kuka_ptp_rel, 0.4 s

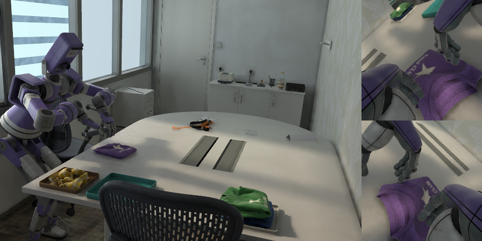R joints 103 41 -89 140 36 -84 76, 399 -34 86, 0 0 -100, 92 39 0, 56, tips 15 11 125, 21 82 126, 4 83 125, -12 81 121. L joints 91 55 -74 140 39 -77 58, 415 96 87, 0 0 -100, -91 42 1, 56, tips 15 -14 124, 21 -87 125, 4 -83 125, -13 -82 122. Torso joints 334. Base. Camera 1463 -1882 782, -27 93 -26, 96 29 6

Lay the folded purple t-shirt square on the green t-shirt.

R: PTP_REL {A1 -4.38, A2 1.01, A3 -2.43, A4 -0.70, A5 -14.84, A6 4.39, A7 1.21}
R: GRIP(43.0)
R: SET_thumb({thumb_x 0.1, thumb_y 4.4, thumb_z -0.6})
R: SET_index({index_x 0.0, index_y -3.0, index_z -0.4})
R: SET_middle({middle_x 0.0, middle_y -2.1, middle_z -0.4})
R: SET_ring({ring_x 0.0, ring_y -2.9, ring_z 0.0})
L: PTP_REL {A1 -5.52, A2 2.42, A3 -0.10, A4 -2.06, A5 -12.35, A6 11.15, A7 -0.14}
L: GRIP(40.2)
L: SET_thumb({thumb_x 0.0, thumb_y -0.1, thumb_z 0.1})
L: SET_index({index_x 0.0, index_y 8.2, index_z 0.0})
L: SET_middle({middle_x 0.0, middle_y 4.7, middle_z 0.1})
L: SET_ring({ring_x 0.0, ring_y 4.2, ring_z 0.1})
